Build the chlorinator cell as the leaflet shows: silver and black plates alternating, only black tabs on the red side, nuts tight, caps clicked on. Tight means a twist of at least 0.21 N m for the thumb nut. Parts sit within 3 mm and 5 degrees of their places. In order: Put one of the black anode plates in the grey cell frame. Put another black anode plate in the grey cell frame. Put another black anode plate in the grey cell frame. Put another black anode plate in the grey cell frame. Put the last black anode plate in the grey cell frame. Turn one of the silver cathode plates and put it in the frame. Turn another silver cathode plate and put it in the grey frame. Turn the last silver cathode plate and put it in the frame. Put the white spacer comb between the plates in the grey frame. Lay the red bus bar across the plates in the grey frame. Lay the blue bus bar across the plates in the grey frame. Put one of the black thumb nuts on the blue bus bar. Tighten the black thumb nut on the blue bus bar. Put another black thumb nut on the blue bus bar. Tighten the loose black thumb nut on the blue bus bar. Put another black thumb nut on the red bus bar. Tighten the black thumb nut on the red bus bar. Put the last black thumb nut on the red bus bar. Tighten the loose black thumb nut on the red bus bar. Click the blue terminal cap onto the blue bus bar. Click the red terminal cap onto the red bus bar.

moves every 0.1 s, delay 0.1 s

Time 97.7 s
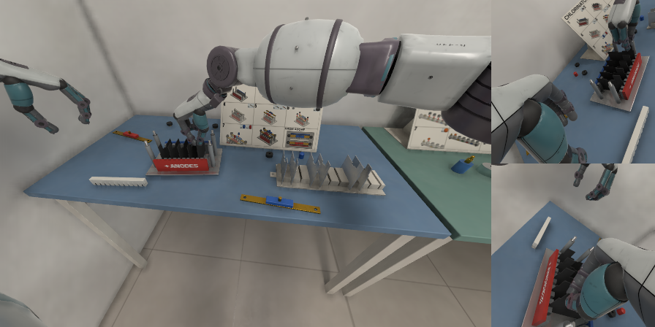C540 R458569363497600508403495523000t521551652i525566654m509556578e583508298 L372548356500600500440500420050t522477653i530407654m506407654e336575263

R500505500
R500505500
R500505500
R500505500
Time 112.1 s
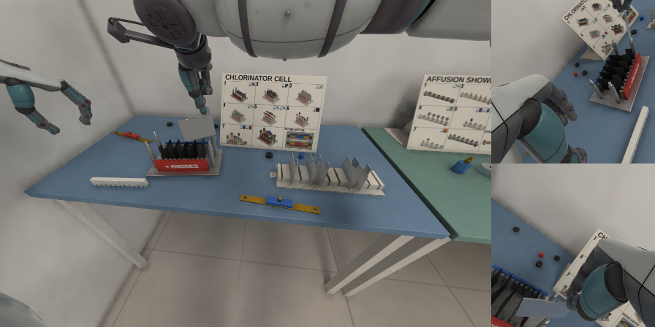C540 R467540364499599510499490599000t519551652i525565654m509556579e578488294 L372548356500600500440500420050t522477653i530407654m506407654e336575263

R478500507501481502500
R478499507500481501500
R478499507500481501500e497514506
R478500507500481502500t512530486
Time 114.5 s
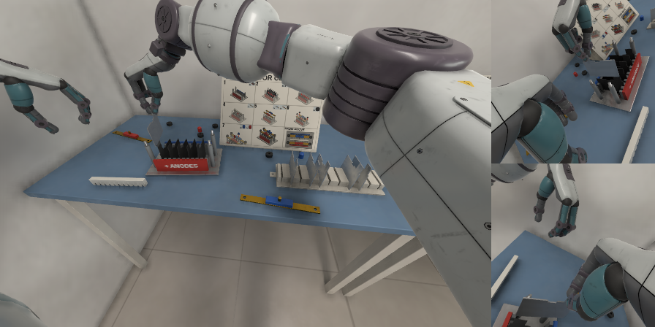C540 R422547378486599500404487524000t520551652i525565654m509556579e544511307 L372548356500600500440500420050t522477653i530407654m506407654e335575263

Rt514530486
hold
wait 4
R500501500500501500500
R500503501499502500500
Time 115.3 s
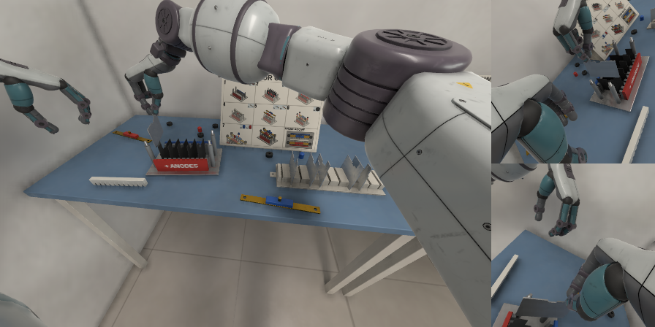C540 R423548378486599500404487524000t520551652i525565654m509556579e544511307 L372548356500600500440500420050t522477653i530407654m506407654e335575263

R500504501499503500500
R499505501498504500500
R499505501498505500500e502495499
R499505501498505500500
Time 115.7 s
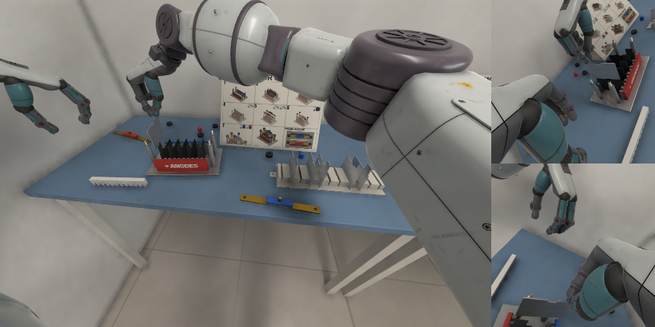C540 R422550378486599498405487529000t520551652i525565654m509556579e544511307 L372548356500600500440500420050t522477653i530407654m506407654e335575263

R500506501499504500500
R499507501499503500500t515531486
R500510500
R500511500500501500500
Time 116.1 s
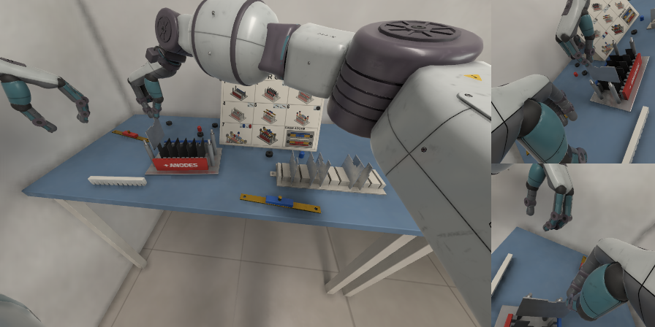C540 R422551378486599497407488534000t520551652i525565654m509556579e545509306 L372547356500600500440500420050t522477653i530407654m506407654e335574263

R501511500
R500510500
R500508500
R500506500
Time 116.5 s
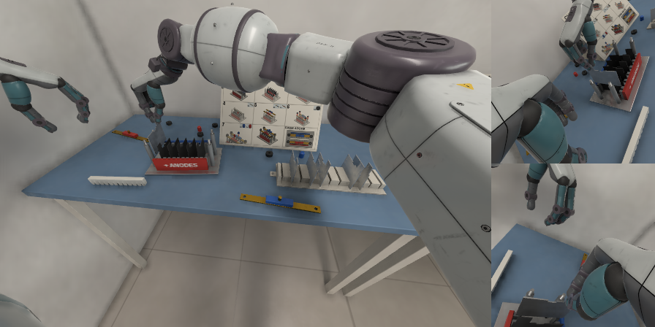C540 R422556378486599497407488535000t520551652i525565654m509556579e545512306 L372547356500600500440500420050t522477653i530407654m506407654e335574263

R500503500
hold
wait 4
R500500499
R500501499
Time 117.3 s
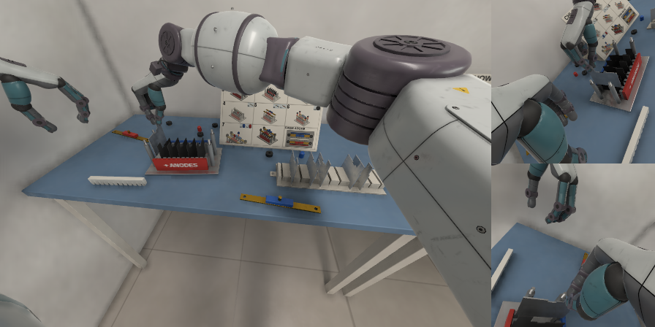C540 R422557378486599497407488535000t520551652i525565654m509556579e546513307 L372547356500600500440500420050t522477653i530407654m506407654e335574263

R500502500t516530485
R500503500
R500503500
R500504500
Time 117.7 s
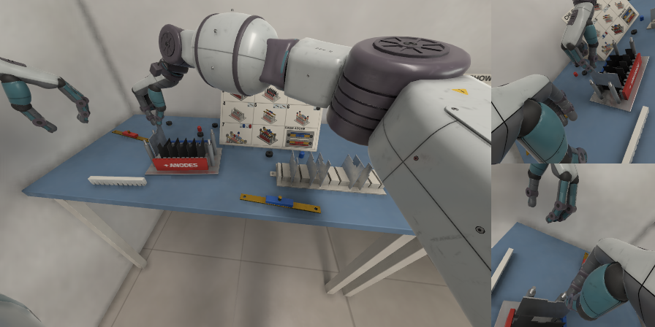C540 R422558378486599497407488535000t521551652i525565654m509556579e546513307 L372547356500600500440500420050t522477653i530407654m506407654e335574263

R500504500
R500505500
R500505500
R500505500
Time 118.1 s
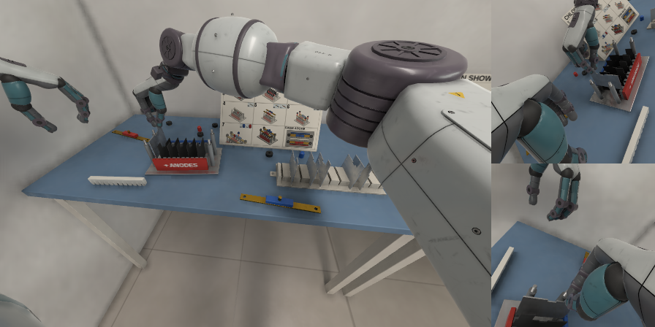C540 R422560378486599497407488534000t521551652i525565654m509556579e546514307 L372547356500600500440500420050t522477653i530407654m506407654e335574263

R500505499
R500505499
R500505500
R500505500
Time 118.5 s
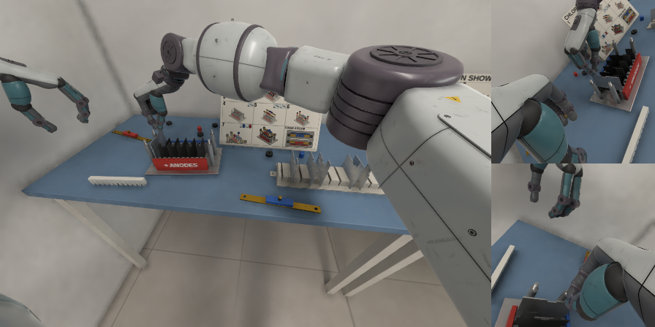C540 R422562378486599498407488534000t521551652i525565654m509556579e546515307 L372547356500600500440500420050t522477653i530407654m506407654e335574263

R500505500
R500505500
R500505500
R500505500
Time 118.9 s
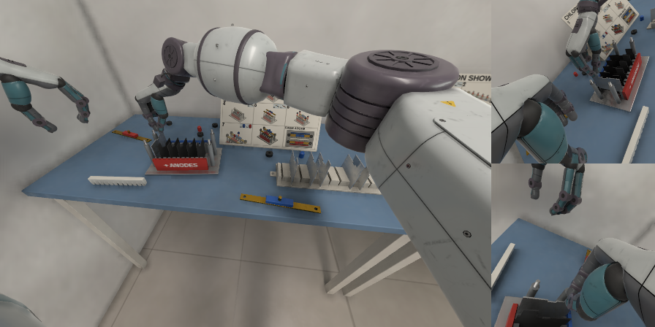C540 R422564378486599497407488534000t521551652i525565654m509556579e546517307 L372547356500600500440500420050t522477653i530407654m506407654e335574263

R500504500
R500503500
R500502500
hold
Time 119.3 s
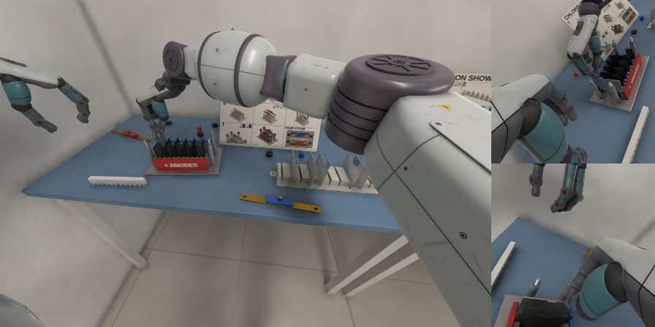C540 R422566378486599497407488534000t521551652i525565654m509556579e546518307 L372547356500600500440500420050t522477653i530407654m506407654e335574263

hold
hold
R502500500t509516494i502486494
R503500500t499500500i500499500
Rt500499500i500501500
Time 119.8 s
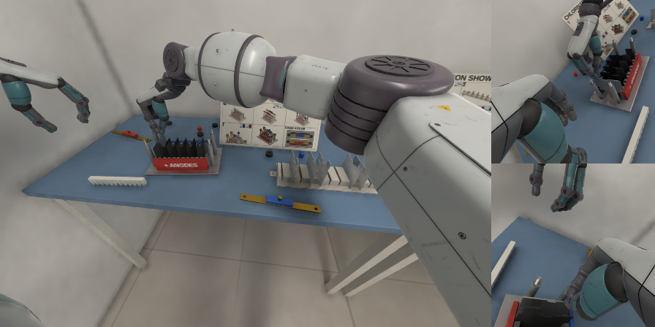C540 R422566378486599497407488534000t521551652i525566654m509556579e547518307 L372547356500600500440500420050t522477653i530407654m506407654e335574263

hold
Rt502500500i500500499
hold
hold
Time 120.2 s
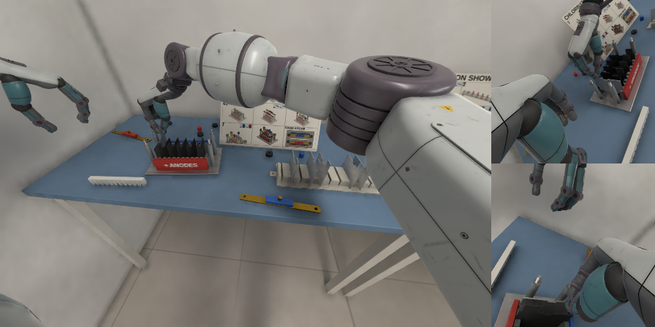C540 R423566378486599497407488534000t520548652i525568655m509556579e547518307 L372547356500600500440500420050t522477653i530407654m506407654e335574263

Rt501501499
Rt501500499i500501500
Rt501498499i500503500
R499499501
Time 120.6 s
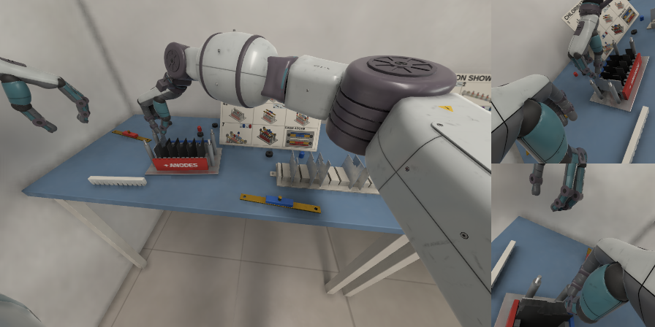C540 R423566378486599497407488535000t521548652i525569654m509556579e547518307 L372547356500600500440500420050t522477653i530407654m506407654e335574263

Ri499503500m500500502e499496500
Rt500498501m500498505 Le500500500
Ri499502501m500498510e500499500
Rt500498502i500501501m500499505
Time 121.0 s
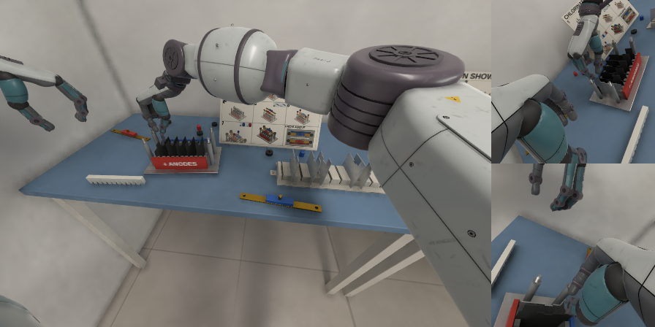C540 R422565378487599497407488535000t521545652i524572654m509555582e547516307 L372546355500600500440500420050t522477653i530407654m506407654e335574263

Rt500499501m500500503
Rm500500503
Rm500500506
hold
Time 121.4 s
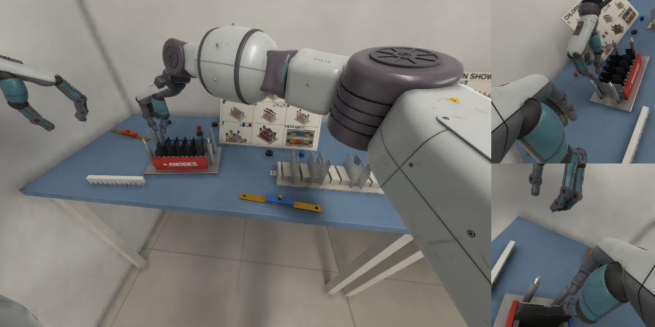C540 R422564378486599497407488535000t521544653i524573655m509554588e546516307 L372545355500600500440500420050t522477653i530407654m506407654e335573263

R500498499t501499500i500501500 Le501497497
R500491499
R501482499500501500500
R508477497500505500500
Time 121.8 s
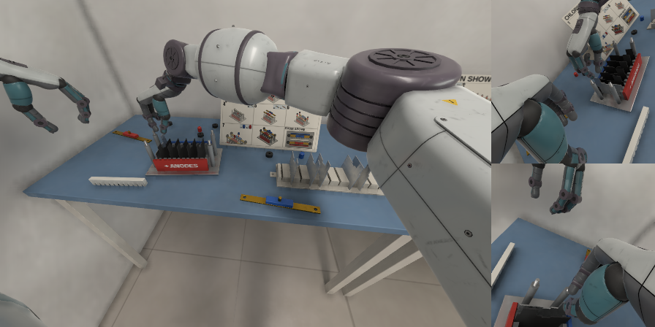C540 R423564378486599497407488535000t522543653i524573655m509554592e547516307 L372548356500600500440500420050t522477653i530407654m506407654e335574263

R514474496500510500500
R521482493500515500500
R523492491500518500500e530474490
R525498491500519500500e531480491 Le500500500
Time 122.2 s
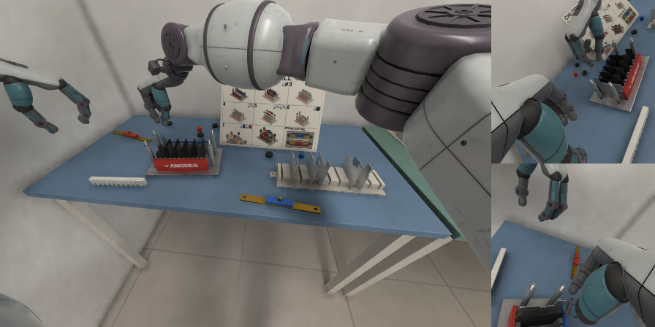C540 R429556376486599500414488549001t522543653i524574655m509554592e554506305 L372547356500600500440500420050t522477653i530407654m506407654e335574263

R524501492500519499500e528485491
R524497493500519500500e524482491
R525503491499519499500e522491492
R524500492500519499500e520493493
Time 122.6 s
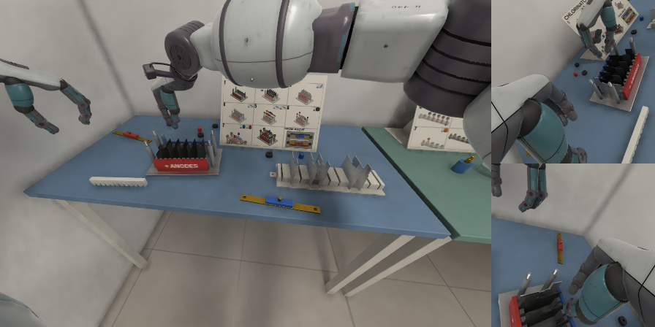C540 R439556373487599503430488571001t522543653i524574655m509554592e565500301 L372548356500600500440500420050t522477653i530407654m506407654e336575263

R524502492500520499500e518497494
R524499492500520499500
R524501491500519499500
R523498492500519499500
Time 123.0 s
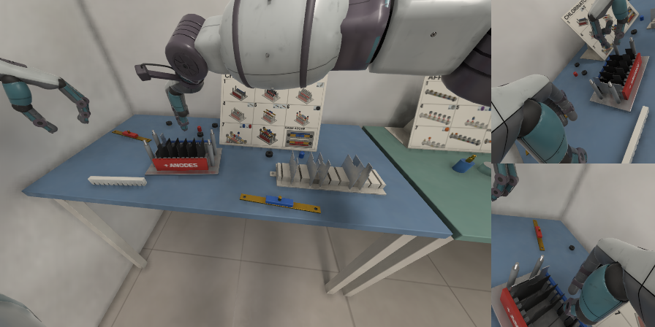C540 R449555370489599507453489587001t522543653i524574655m509554592e573496298 L372547356500600500440500420050t522477653i530407654m506407654e335574263

R523500492499519498500
R524501492499520498500
R525501492499520499500e503483492
R525501493499519499500
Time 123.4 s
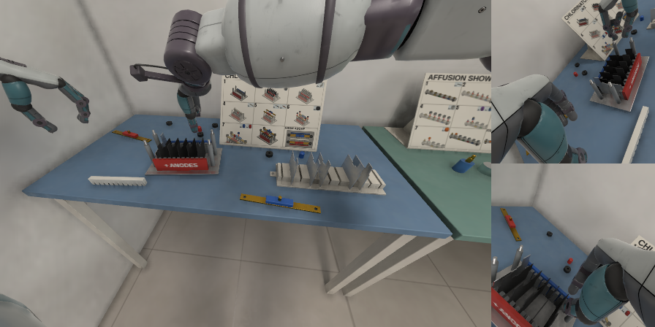C540 R459555367492599509478489597001t522543653i524574655m509554592e577490294 L372547356500600500440500420050t522477653i530407654m506407654e335574263

R524501494499519498500
R524501493499519498500
R524500492499520498500e501496498
R525499491499520498500e503505501
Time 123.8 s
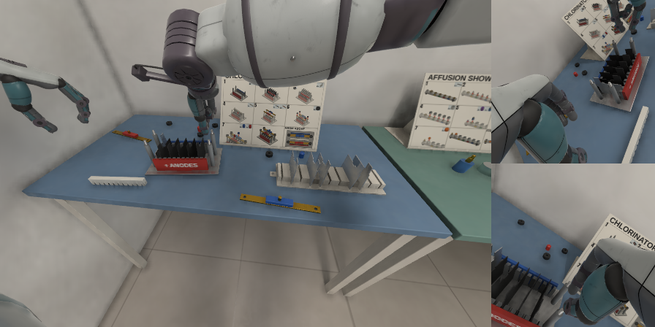C540 R469556364495599511505490599001t522543653i524574655m509554592e578485292 L372547356500600500440500420050t522477653i530407654m506407654e335574263

R524500491499520498500
R524501492499519499500
R523501492499519499500
R523501492498519498500
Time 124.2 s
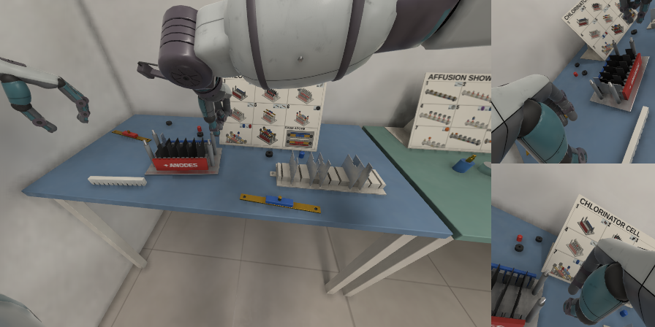C540 R479555360498599511532490594001t522543653i524574655m509554592e580485291 L372547356500600500440500420050t522477653i530407654m506407654e335574263

R524501492498520498500e495492499
R524501493498520498500
R525502493498520499500
R524502492498519499500e498496498
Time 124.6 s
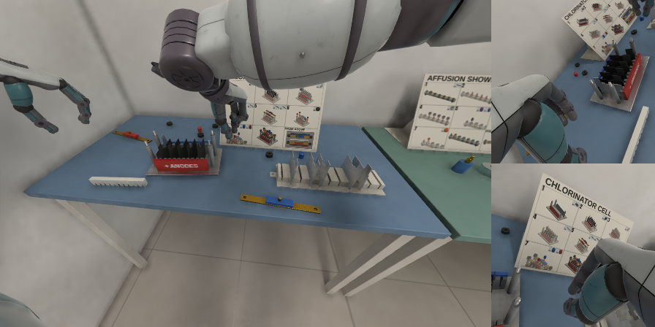C540 R490556358502599510557491582001t522543653i524574655m509554592e580484291 L372548356500600500440500420050t522477653i530407654m506407654e336575263

R524501492499519499500
R524500492499520499500
R524500492498520499500e497490496
R525500493497520499500
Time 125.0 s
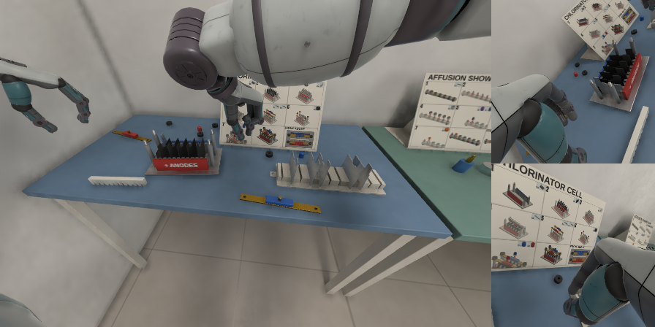C540 R500556354504600509577491563001t522543653i524574655m509554592e581482290 L372547356500600500440500420050t522477653i530407654m506407654e335574263

R524499493498520499500e499493497
R524501493498519499500
R524501494498519499500
R525501493498520500500
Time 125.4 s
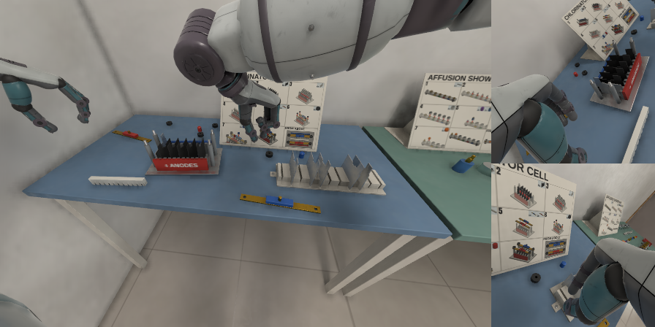C540 R510556351506600507591492540001t522543653i524574655m509554592e581480288 L372547356500600500440500420050t522477653i530407654m506407654e335574263

R524501493498520500500e505501498
R524501492498519500500
R524500492498519500500e502491495
R524500492498520500500e500484492
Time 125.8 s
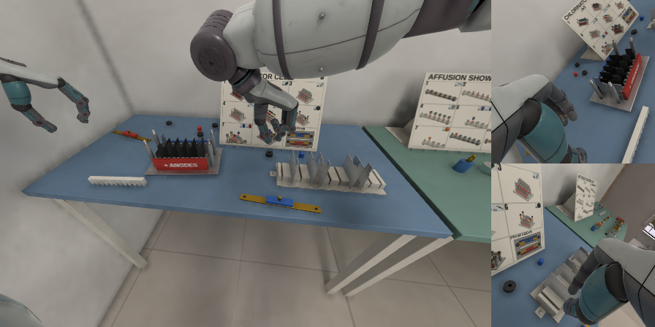C540 R520556348507600504599493514001t522543653i524574655m509554592e584480287 L372547356500600500440500420050t522477653i530407654m506407654e335574263

R523499492498520500500
R523500492498519500500e506497495
R525502494499519500500e505493494
R524509494499518500500e502490493
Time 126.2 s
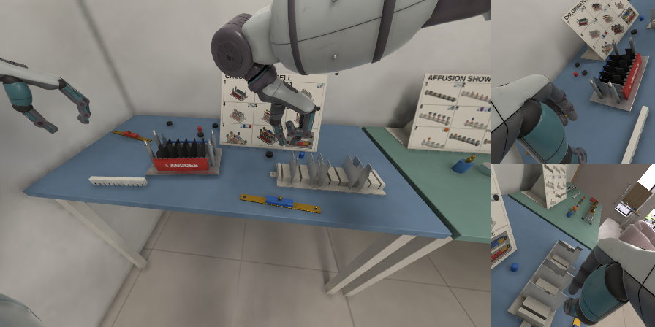C540 R530556345507600500599493486001t522543653i524574655m509554592e586477284 L372547356500600500440500420050t522477653i530407654m506407654e335574263

R521515494499516500500
R513520496499510500500
R505520499
R500513500
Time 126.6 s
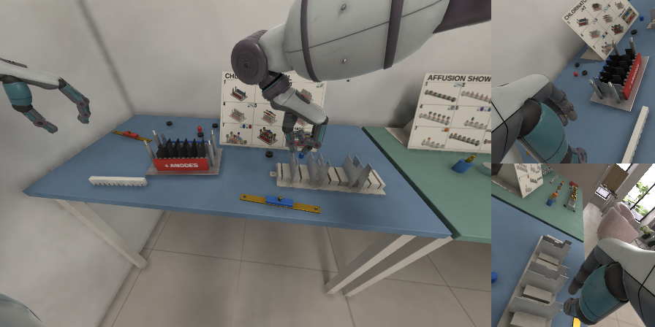C540 R537563343506600498595493468001t522543653i524574655m509554592e588476283 L372547356500600500440500420050t522477653i530407654m506407654e335574263

R499505500500500500500
Re498497500
hold
hold
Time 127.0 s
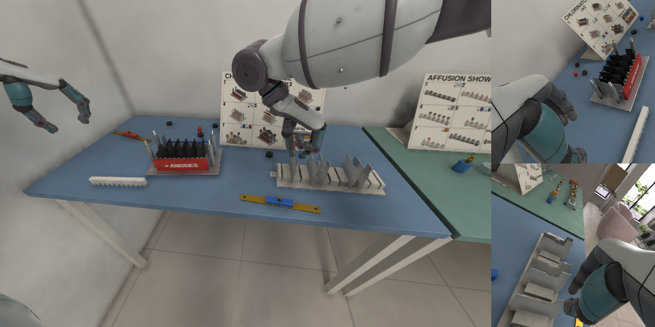C540 R537565343506600498594493468001t522543653i524574655m509554592e588478284 L372548356500600500440500420050t522477653i530407654m506407654e335575263

hold
hold
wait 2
R500501500
R500504500
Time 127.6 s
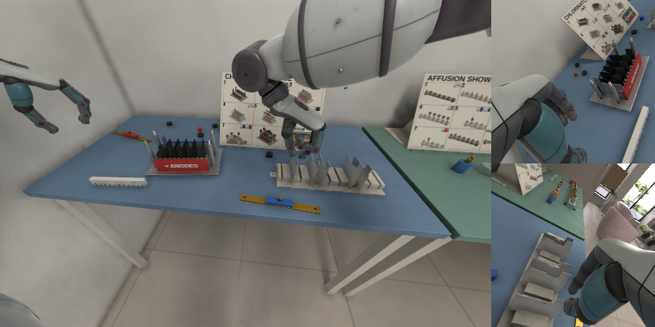C540 R537565343506600498594493468001t522543653i524574655m509554592e588478284 L372548356500600500440500420050t522477653i530407654m506407654e335575263

R501506500
R501506500
R501506501
R501506501
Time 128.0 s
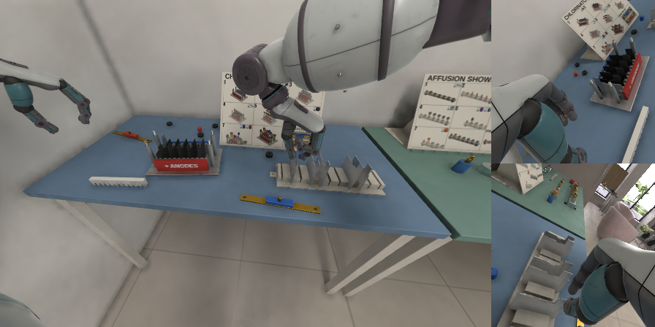C540 R537567343506600498594493468001t522543653i524574655m509554592e588479284 L372548356500600500440500420050t522477653i530407654m506407654e335575263

R501506501
R500506500
R500506500
R500506500
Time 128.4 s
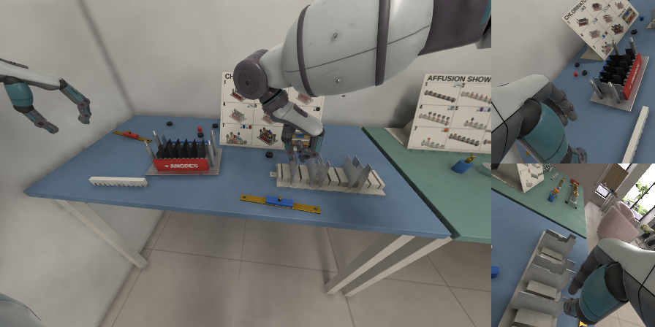C540 R538570343506600498594493468001t522543653i524574655m509554592e589480285 L372548356500600500440500420050t522477653i530407654m506407654e335575263

R501506501
R501506500
R501506500
hold
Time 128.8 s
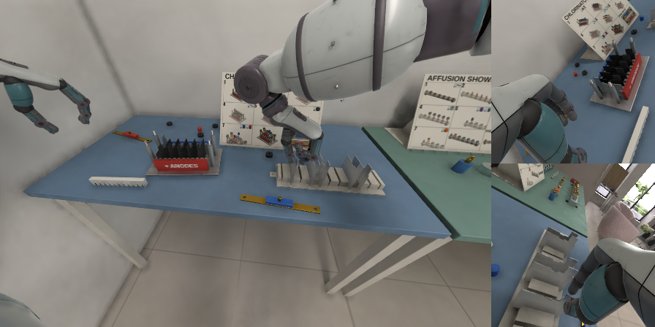C540 R538572343506600498594493468001t522543653i524574655m509554592e589482286 L372548356500600500440500420050t522477653i530407654m506407654e335575263

hold
hold
Rt500502500i500497500
Rt500505500i501494500
hold
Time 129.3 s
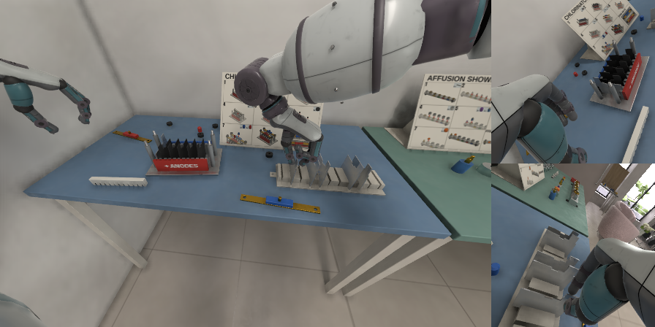C540 R538573343506600498594493468000t522543653i524573655m509554592e589482286 L372548356500600500440500420050t522477653i530407654m506407654e336575263

Rt500505500i501494500
Rt499505500i500496500
Rt500507498i501492497
Rt502519492i503480491m500500497
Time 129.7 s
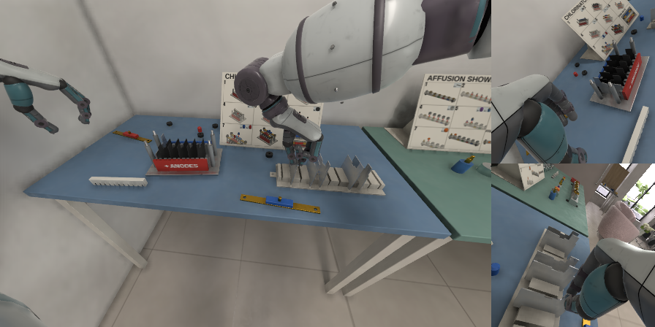C540 R538573343506600498594493468000t522548654i525568656m509554592e589482286 L372548356500600500440500420050t522477653i530407654m506407654e335575263

Rt504530486i506469484m500499496
Rt504531485i506469484
Ri506469484m500500496
R500496501m500500496
